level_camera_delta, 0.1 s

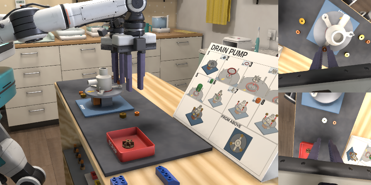R -15 269 860, 0 100 0, 89 0 46, 29. L -79 304 1059, 0 100 0, -89 0 46, 16. Camera 416, 0 32 95, 100 0 0

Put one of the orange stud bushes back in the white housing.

R500500500 L501506500500500500496
